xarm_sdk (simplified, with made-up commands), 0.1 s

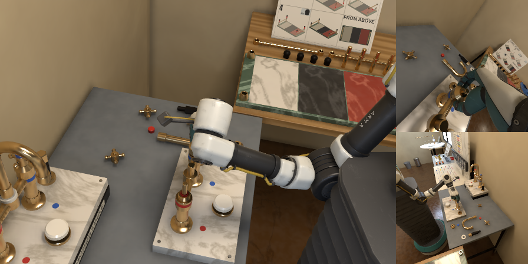R 405 -330 162, 0 0 -100, -4 -100 0, 36, tips 15 20 124, 25 71 126, 6 72 126, -10 43 56, -22 42 51. Base. Camera 531 430 938, -12 -72 -69, -99 8 8
arm.set_servo_cartesian([404.9, -330.2, 161.8, 179.7, 0.1, -2.5])
arm.set_gripper_position(318)
arm.move_thumb(15.1, 20.3, 124.4)
arm.move_index(24.7, 70.7, 125.8)
arm.move_middle(6.2, 71.8, 125.5)
arm.move_ring(-10.3, 43.1, 56.2)
arm.move_little(-21.8, 41.6, 51.1)
base.move(0.0, 0.0, 0.0)

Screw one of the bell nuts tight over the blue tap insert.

arm.set_servo_cartesian([404.8, -329.5, 160.1, 180.0, 0.3, -2.3])
arm.set_gripper_position(423)
arm.move_thumb(15.1, 12.3, 124.4)
arm.move_index(24.7, 79.7, 125.8)
arm.move_middle(6.2, 79.8, 125.5)
arm.move_ring(-10.3, 42.1, 57.2)
arm.move_little(-21.2, 41.2, 51.5)
